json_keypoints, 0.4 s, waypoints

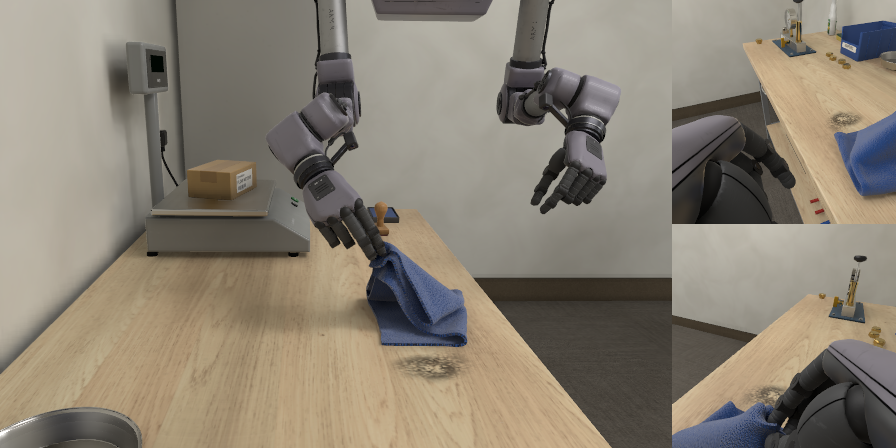R 510 -94 116, -2 54 -84, 97 21 11, 2, tips 16 39 123, 21 57 126, 5 54 124, -12 43 56, -28 40 51. L 361 190 163, 1 -50 -87, -99 -13 6, 24, tips 15 -19 124, 23 -74 126, 5 -43 75, -11 -40 66, -27 -38 60. Base. Camera 1278 -89 367, -96 -8 -27, -9 100 2
{"right": {"points": [512.7, -158.6, 216.8, 499.9, -96.0, 114.7, 521.1, -91.5, 117.1], "thumb": [15.8, 38.8, 123.3], "index": [21.3, 57.4, 125.5], "middle": [5.0, 53.8, 124.0], "ring": [-11.8, 43.4, 55.5], "little": [-27.7, 40.1, 50.7]}, "left": {"points": [360.3, 250.1, 266.8, 339.5, 187.6, 164.1, 383.4, 193.2, 161.4], "thumb": [14.9, -19.2, 124.3], "index": [22.9, -73.8, 125.9], "middle": [5.0, -43.1, 74.5], "ring": [-11.3, -40.1, 66.2], "little": [-27.1, -37.8, 59.9]}, "base": [0.0, 0.0, 0.000]}

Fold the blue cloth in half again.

{"right": {"points": [477.9, -161.2, 248.1, 455.7, -99.0, 147.4, 474.3, -91.8, 149.8], "thumb": [16.5, 48.1, 120.1], "index": [20.3, 49.1, 123.2], "middle": [5.0, 51.2, 123.0], "ring": [-11.6, 43.5, 55.6], "little": [-27.5, 40.0, 50.7]}, "left": {"points": [360.2, 249.7, 266.8, 339.6, 187.2, 164.0, 383.2, 192.9, 161.3], "thumb": [15.0, -19.4, 124.3], "index": [22.5, -73.4, 125.9], "middle": [5.0, -43.1, 74.6], "ring": [-11.5, -40.0, 65.8], "little": [-27.2, -37.8, 60.0]}, "base": [0.1, 0.2, 0.000]}
